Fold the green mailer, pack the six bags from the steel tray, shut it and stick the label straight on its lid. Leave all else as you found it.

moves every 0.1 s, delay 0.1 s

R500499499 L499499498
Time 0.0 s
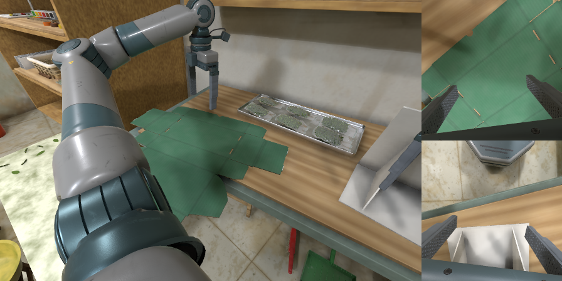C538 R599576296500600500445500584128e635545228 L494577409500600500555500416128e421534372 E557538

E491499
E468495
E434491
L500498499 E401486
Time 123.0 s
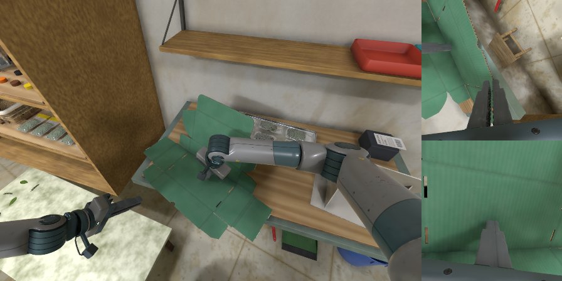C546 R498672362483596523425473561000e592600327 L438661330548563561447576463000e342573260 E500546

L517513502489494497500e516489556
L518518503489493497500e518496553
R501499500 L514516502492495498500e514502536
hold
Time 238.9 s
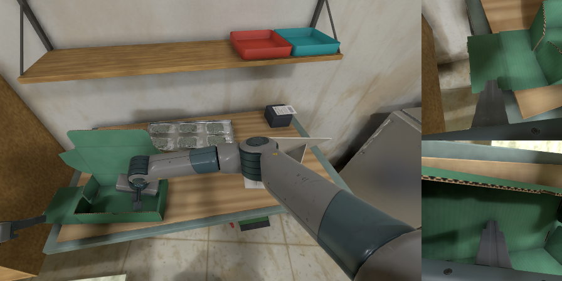C546 R426675338463592510407463494000e535597329 L355667317513583554599485500000e377631205 E500546

L529501542483505488500
L530500543484505489500e479490574
L533499541487504491500
L535498536492502494500
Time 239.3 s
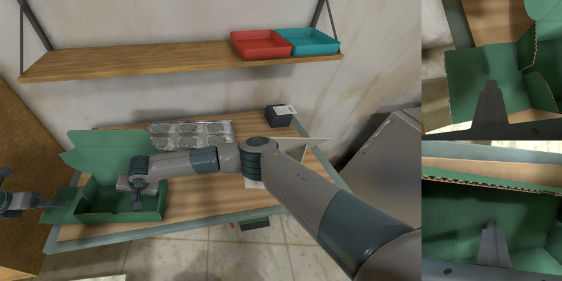C546 R427675337463592510407463494000e535597329 L366668333529589534595470498000e366627233 E500546

L536498526496501497500
L534500516
L527500507
L520501501
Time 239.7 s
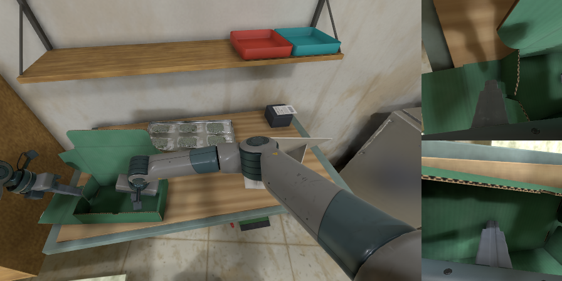C546 R427675337462592510407463494000e535597329 L377667342532590528594466499000e368628241 E500546

L517500498
L519501497
L521501498
L521501500
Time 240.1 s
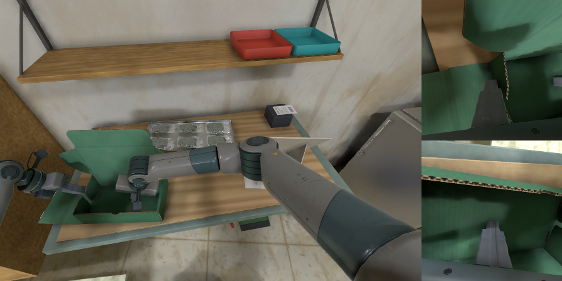C546 R427675337463592510407463494000e535597329 L383668342533590529594466499000e369629241 E500546

L521500502
L521500505
L521499507
L520499510
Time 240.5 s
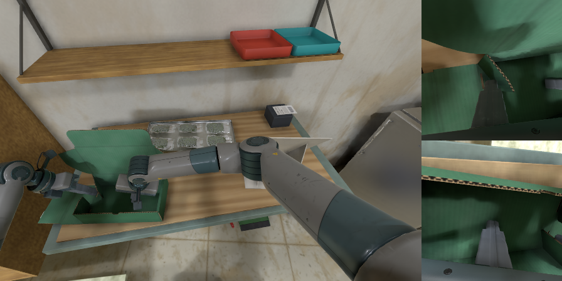C546 R427675337462592510407463494000e535597329 L389668342533590529594466499000e371632241 E500546

L518499513
L515500514
L511500514
L508500511
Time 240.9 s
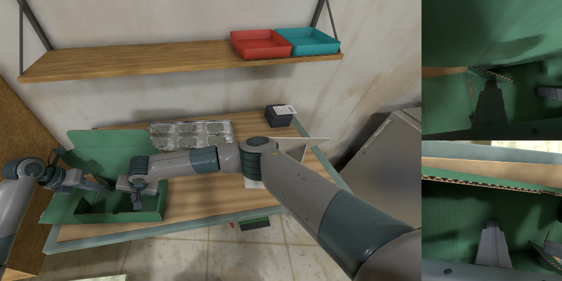C546 R426675337462592510407463494000e535597329 L396668347533590529594466499000e374633247 E500546

L505499507
hold
L501499501
hold
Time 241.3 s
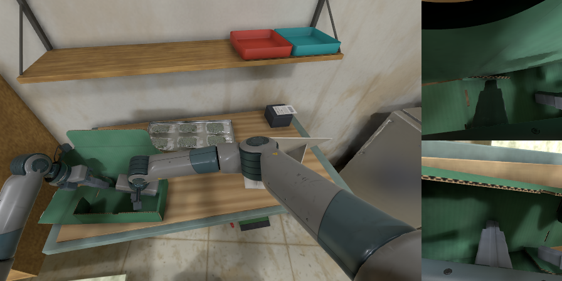C546 R426675337462592510407463494000e535597329 L397668349533590529594466499000e374633249 E500546

hold
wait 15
L497499496
L493499492e499500493
L487499485e497499486
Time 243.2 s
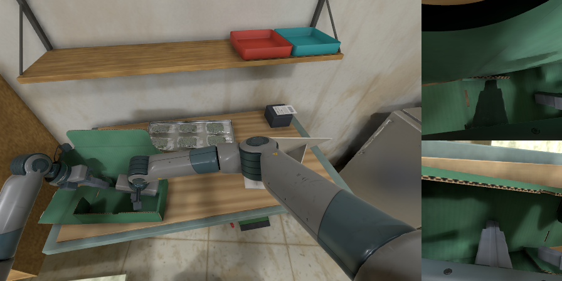C546 R426675337462592510407463494000e535597329 L397668349533590529594466499000e374633249 E500546

L483500481
L477500482
L473500486
L469500491
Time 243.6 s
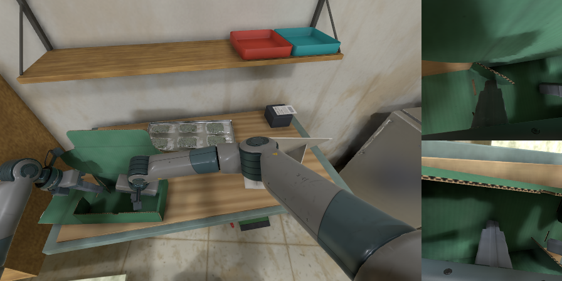C546 R426675337462592510407463494000e535597329 L392668344533590529594466499000e373633243 E500546

L466499495
L463499493
L460499489
L456499481502499502500
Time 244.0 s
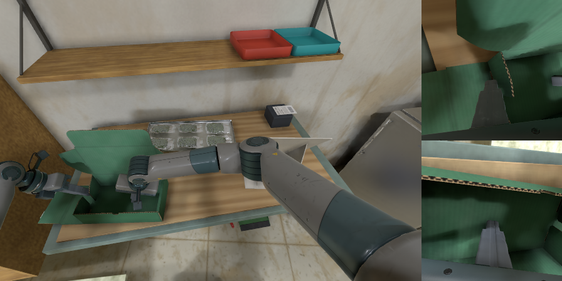C546 R426675337462592510407463494000e535597329 L381668341533590529594466498000e369629240 E500546

L455499475505498504500
L459498467509497507500e501500452
L465498461513496510500e512507440
L470497457516496512500e522511432
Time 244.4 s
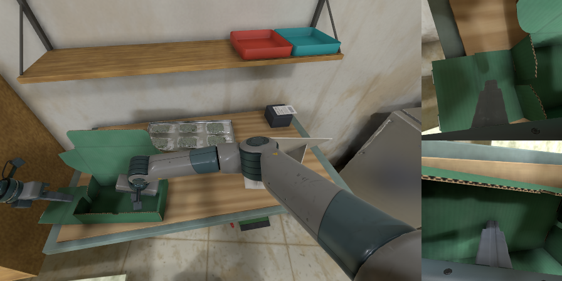C546 R427675337462592510407463494000e535597329 L365668332528589535596470498000e367627225 E500546

L470497456517495513500e529511431
L471498457517495512500e534511435
L472501460516495512500e539512441
L475509465516495512500
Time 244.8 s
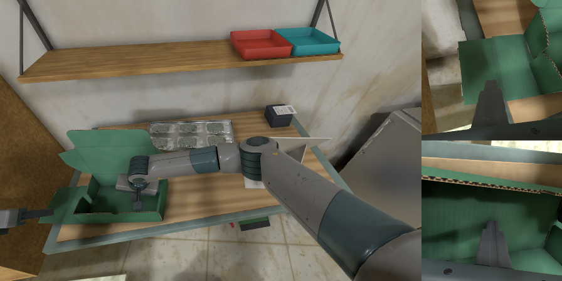C546 R427675338462592510407463494000e535597329 L357667320515584551598483499000e374630208 E500546

L479518472516495512500
L483527482514496510500
L488530493511497508500
L493530506507498505500
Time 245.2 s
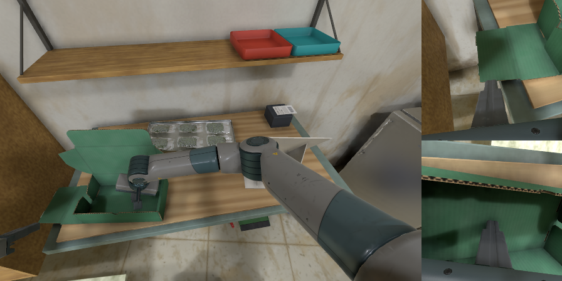C546 R426675338462592510407463494000e535597330 L348673309501574568600496502000e392636192 E500546

L497528515504498503500
L499525521
L500522522
L501518520
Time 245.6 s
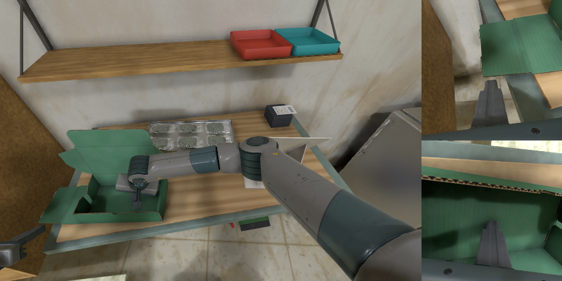C546 R426675338462592510407463494000e535597329 L347681313497570571600500504000e395639195 E500546

L500513515
L500507509
L500503504
hold
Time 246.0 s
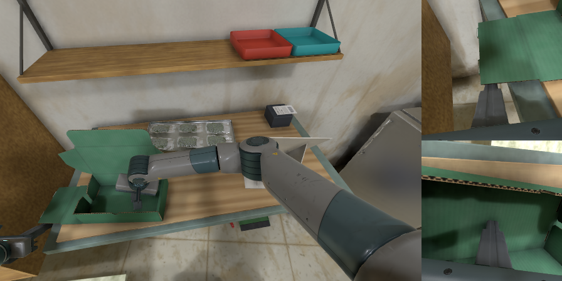C546 R426675338462592510407463494000e535597329 L347686319497570571600500504000e395642200 E500546

hold
L500496500
L500492500e500500501
L500488500e499499501
L499486500e497498500
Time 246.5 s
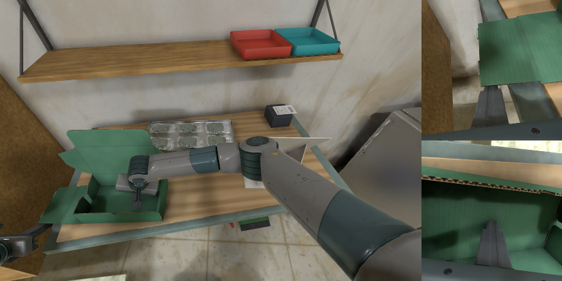C546 R426675338462592510407463494000e535597329 L347685319497570571600500504000e395642201 E500546

L499486500e495497500
L499484500e494497499
L499479500500501498500e492495499
L500473500500500496500e489493499
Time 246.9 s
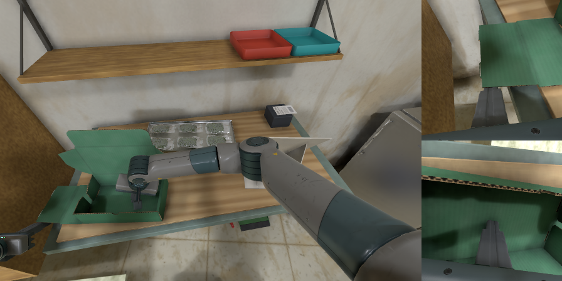C546 R426675338462592510407463494000e535597329 L347681319497570571600500504000e394641200 E500546

L503469500500500495500e487492500
L506468501500500494500
L508469501500500493500
L509471501500501491500
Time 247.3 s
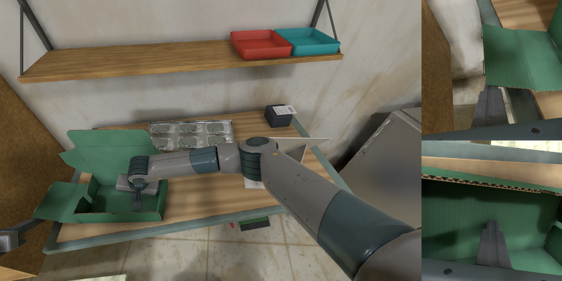C546 R426675338462592511407463494000e535597329 L348671319501571571600494504000e389638200 E500546

L511473500499501489500
L512474500499501488500
L515475501499500488500
L518475501498500489500
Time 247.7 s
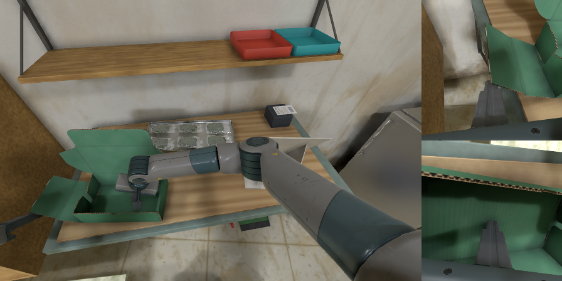C546 R426675338462592511407462494000e535597329 L351663319509571570599484504000e386636200 E500546

L521475502497501489500
L523475502496502489500
L527475503495502488500
L530475505494503488500
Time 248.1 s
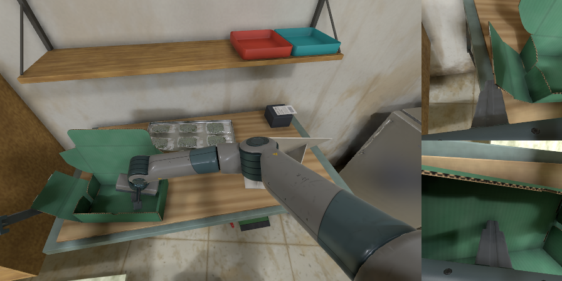C546 R426675338462592511408462494000e535597329 L357656319518571568596472504000e382633202 E500546

L531478505494503488500e485494516
L530481504494504489500e486495517
L528485504492504490500
L525488504491505493500
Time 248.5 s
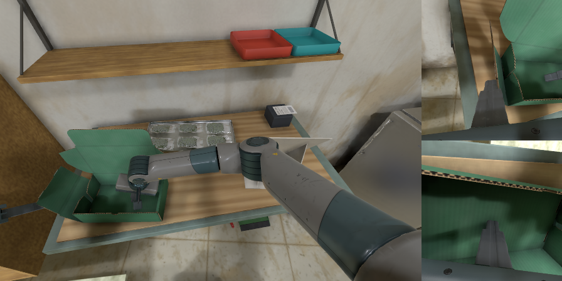C546 R426675338462592511408462494000e535597329 L366648321530572562591460504000e376631206 E500546

L517492503493504496500
hold
hold
hold
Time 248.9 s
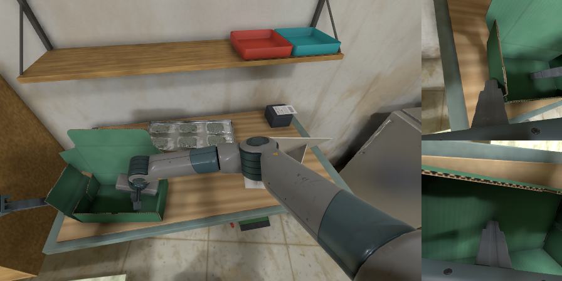C546 R426675338462592511408462494000e535597329 L373645322537575555589454503000e371628211 E500546

L501499500500500499500
hold
hold
L508497503496503498500
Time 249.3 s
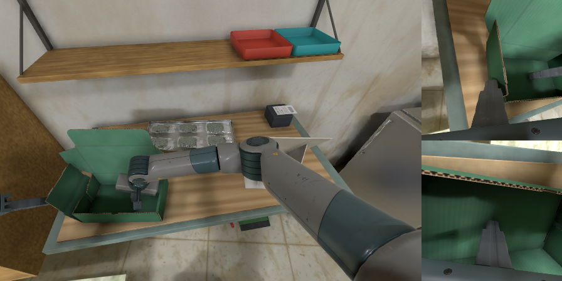C546 R426675338462592511408462494000e535597329 L373645322537575554589454503000e371628211 E500546

L515495506493505497500
L519495506491506497500
L519496505491506499500
L519497503491505500500
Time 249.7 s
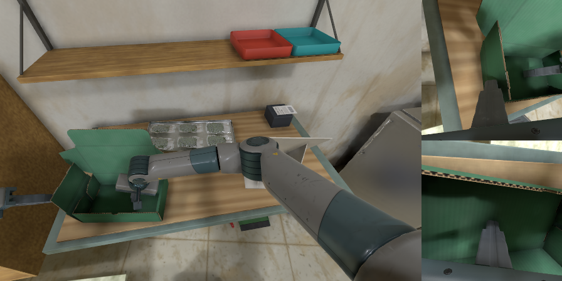C546 R426675338462592511408462494000e535597329 L378644324542578545587452502000e366624217 E500546

L518497503492505500514
L513499502493504499510
L508500501494503499513
L505502501495503500500
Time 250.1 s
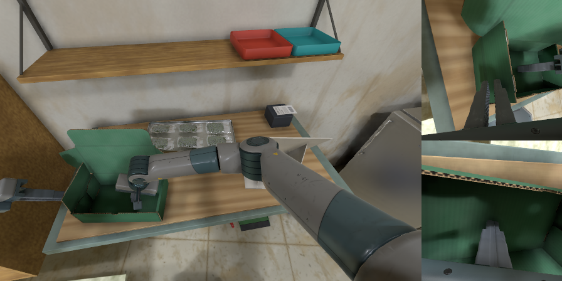C546 R426675338462592511408462494000e535597329 L382643325544582537588452502013e362621222 E500546

L504503501495503500513
L504504501495503500500
L504505500496502500512
L504506500496502500500
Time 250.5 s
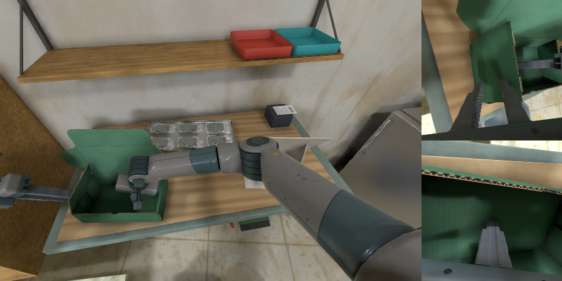C546 R426675338462592511408462494000e535597329 L383644325546584530587452502044e360618225 E500546

L504507500496502500508
L505509500
L506509500497501500500
hold
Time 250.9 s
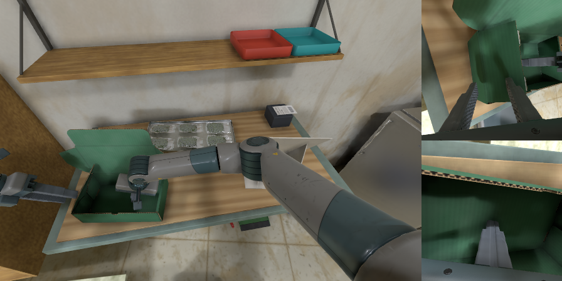C546 R426675338462592511408462494000e535597329 L385647325547585525587451502053e359617228 E500546

L503504499
hold
hold
hold
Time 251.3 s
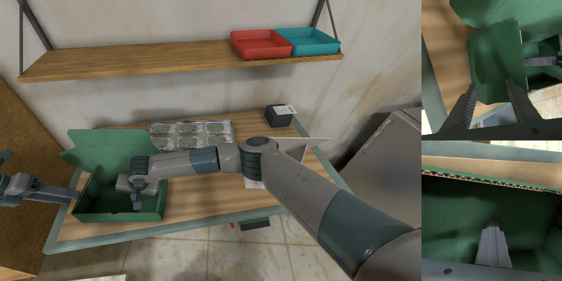C546 R426675338462592511408462494000e535597329 L385648325547585525587451502053e359617228 E500546

L502504499499501501509
L504507499
L506509500498502501500
L507509500498502502500
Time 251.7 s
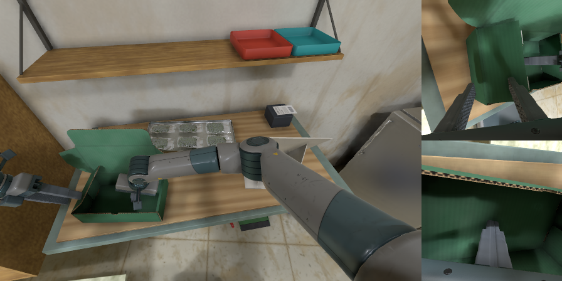C546 R426675338462592511408462494000e535597329 L386649325547585523587451502062e359618229 E500546

L506510500497502502500
L505509500497501502500
L505509500497501503500
L505509500497501504500
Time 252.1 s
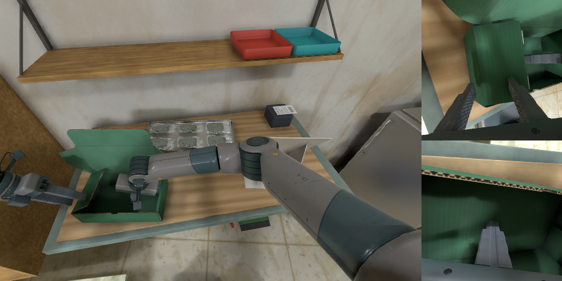C546 R426675338462592511408462494000e535597329 L388652325546587519588452502062e358618231 E500546

L505508500497501505500
L504508500498501505497
L504507500498501506500
L504508500499501507500
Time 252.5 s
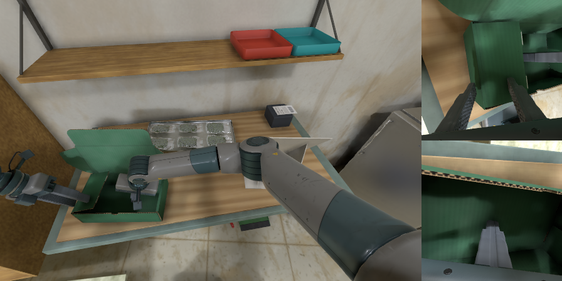C546 R426675338462592511408462494000e535597329 L390655325542589516590457502059e358617233 E500546

L503507500499501508500
L503508500499501508496
L502507500498500508500
L501508500498500508500
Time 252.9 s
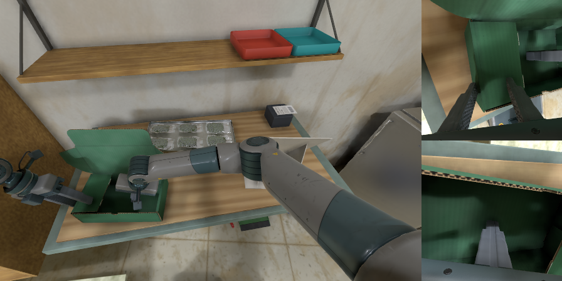C546 R426675338462592511408462494000e535597329 L391658326534593514594466502055e357616235 E500546

L500508500498500509500
L500508500499500509497
L501508501499500509500
L502509501499500509500
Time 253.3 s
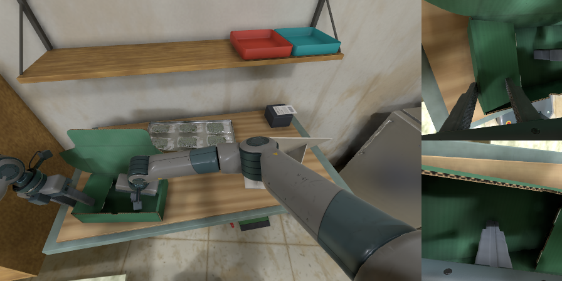C546 R426675338462592511408462494000e535597329 L390660326524596512597475503052e357615237 E500546

L502510500498501509500
L501510500498501509500
L501508500
hold
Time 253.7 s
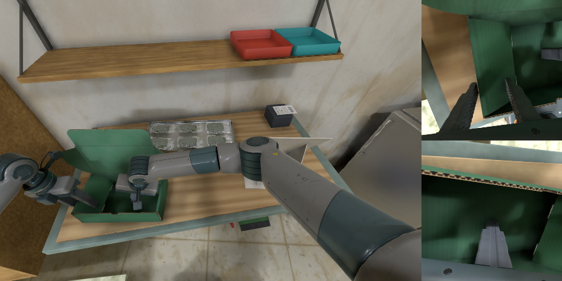C546 R426675338462592511408462494000e535597329 L391663326516598510599484502052e357616240 E500546

hold
hold
L500505500500500503500
L499508500499500505494
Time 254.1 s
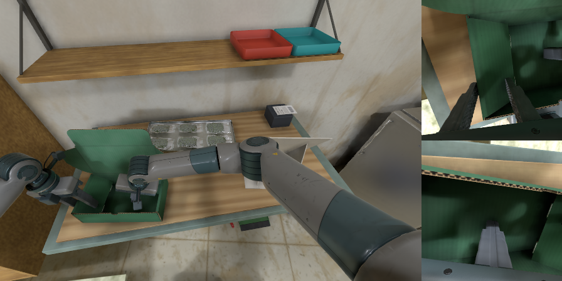C546 R426675338462592511408462494000e535597329 L391664326514599510599486502052e357616241 E500546

L498511500499500507496
L500512500498500507496
L499513500499500507500
L500512500499500505494
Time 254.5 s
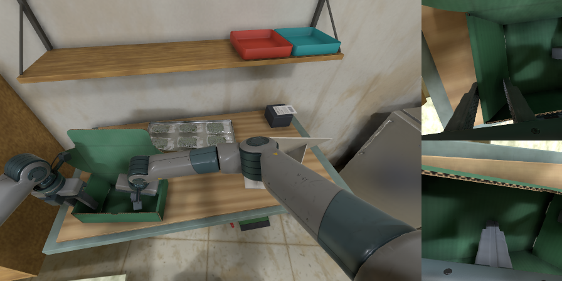C546 R426675338462592511408462494000e535597329 L390667326505600508600495502043e358617243 E500546

L499512500500500504500
L500511499500500503496
L498509499500500502497
L497507499500500501492e503504497
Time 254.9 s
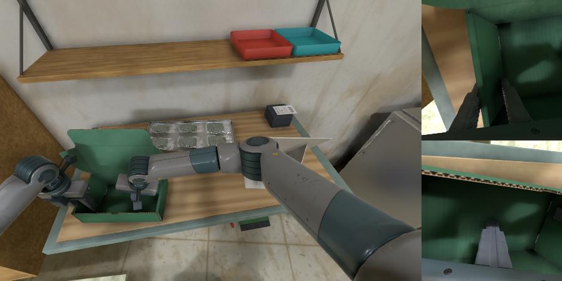C546 R426675338462592511408462494000e535597329 L389670326500600507600500502035e359617244 E500546

L495504499
L496502500500500499490
L495502500500500500490
L495502500500500501490
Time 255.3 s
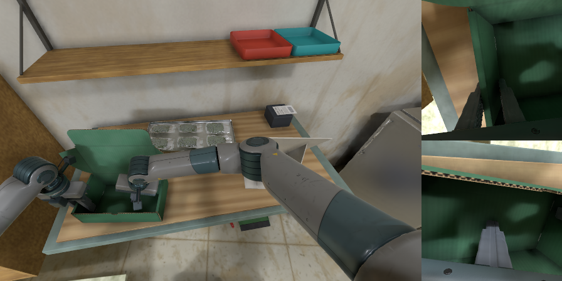C546 R426675338462592511408462494000e535597329 L387671326502600507600498502024e358617243 E500546

L495502500500499503490
L495503500500499503490
L496503500500500502490
L497503500500500502491
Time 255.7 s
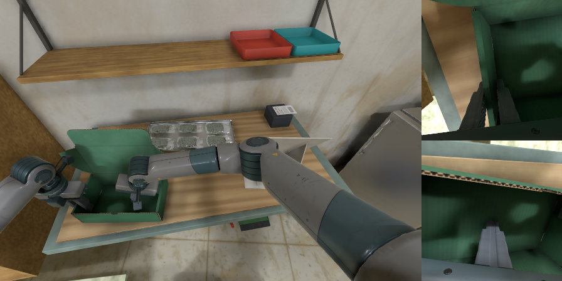C546 R426675338462592511408462494000e535597329 L386670326502600507600498503015e358617243 E500546

L499503500500500502493
L501503500500500501495
hold
hold
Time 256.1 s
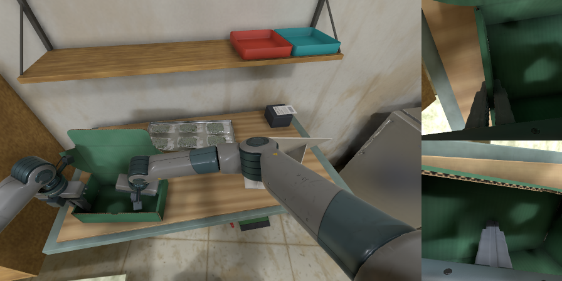C546 R426675338462592511408462494000e535597329 L385670326500600507600500502008e358617243 E500546

hold
L501503500500500500507
L501505500
L501507500
L501509500
L502511500
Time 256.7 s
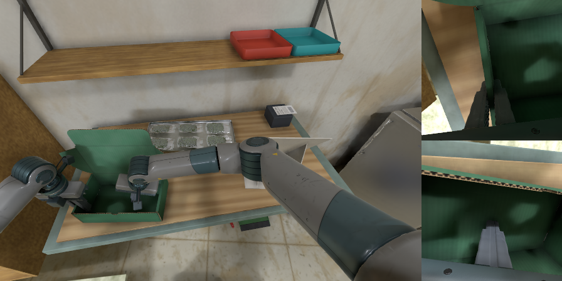C546 R426675338462592511408462494000e535597329 L385671327499600507600500502009e358617243 E500546

hold
L502510500500499499500
hold
hold
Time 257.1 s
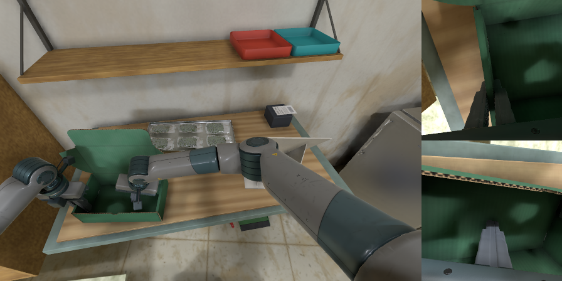C546 R426675338462592511408462494000e535597329 L385671327499600508600501502009e358617243 E500546

hold
L502503499500500499490
L502499499500500499521
L502498498
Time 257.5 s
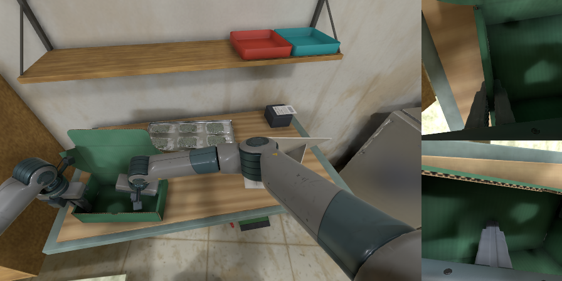C546 R426675338462592511408462494000e535597329 L385672327499600508600500502009e358617242 E500546

L502497499
L501494499
L500494499
hold
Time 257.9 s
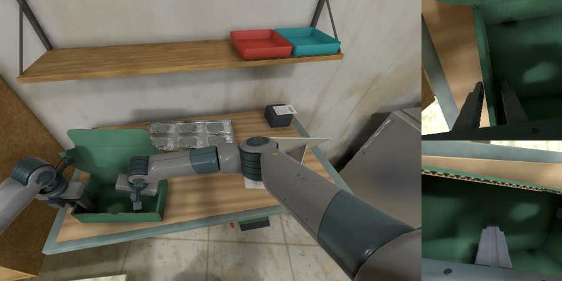C546 R426675338462592511408462494000e535597329 L386671326500600508600500502030e358617242 E500546

hold
hold
hold
L501492500
L501482499e491487506
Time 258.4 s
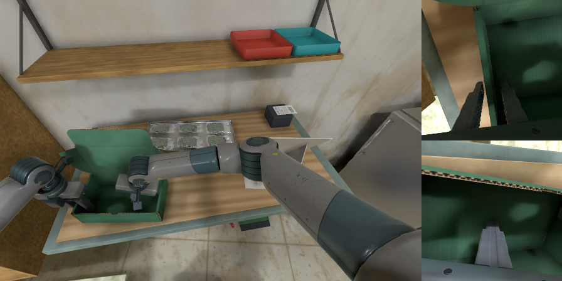C546 R426675338462592511408462494000e535597329 L386670326500600508600500502030e358616242 E500546

L500468500e483474510
L499458500e476462512
L497452502500503499500e474455513
L494451505501507498500e478458511
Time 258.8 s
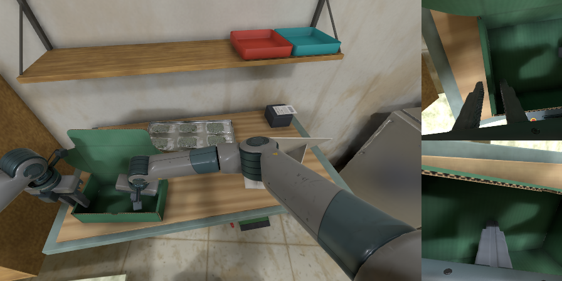C546 R426675338462592511408462494000e535597329 L386660326500600508600500502030e353610244 E500546

L490462509502513496500
L485474512503518494500
L482484514503521493500
L480488515503523493500
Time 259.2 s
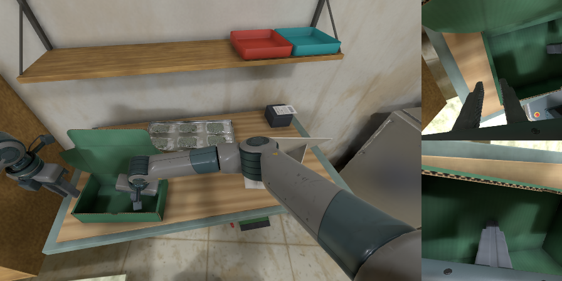C546 R426675338462592511408462494000e535597329 L381647330507599510599495484030e346595245 E500546

L480490515504523494500
L479491514504523494500
L480491514505523494500
L480490514504523494500
